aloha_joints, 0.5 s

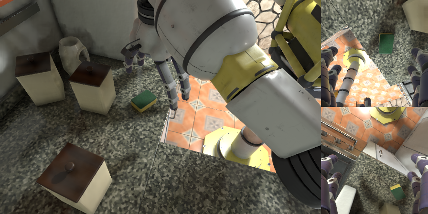R joints 116 16 -91 98 -65 92 152, 571 -1 1068, 0 0 -100, -33 94 0, 202, tips 29 -117 235, 29 116 235, -29 116 235, -29 -116 235. L joints 107 36 -87 87 -72 102 12, 718 255 1067, -5 -6 -100, 74 -67 1, 202, tips 29 117 234, 29 -117 235, -29 -116 234, -29 117 234. Torso joints 535. Camera 700 755 1538, -1 -63 -78, -100 -6 6
[1.875, 0.622, -1.516, 1.524, -1.253, 1.786, 0.217, 1.00, 0.029, 0.117, 0.234, 0.029, -0.117, 0.235, -0.029, -0.116, 0.234, -0.029, 0.117, 0.234, 2.024, 0.281, -1.594, 1.704, -1.128, 1.612, 2.661, 1.00, 0.029, -0.117, 0.235, 0.029, 0.116, 0.235, -0.029, 0.116, 0.235, -0.029, -0.116, 0.235, 0.535]

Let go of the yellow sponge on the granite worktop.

[1.913, 0.710, -1.497, 1.615, -1.204, 1.828, 0.238, 1.00, 0.029, 0.117, 0.234, 0.029, -0.117, 0.235, -0.029, -0.116, 0.235, -0.029, 0.117, 0.234, 2.024, 0.280, -1.595, 1.703, -1.128, 1.613, 2.662, 1.00, 0.029, -0.117, 0.235, 0.029, 0.116, 0.235, -0.029, 0.116, 0.235, -0.029, -0.116, 0.235, 0.535]
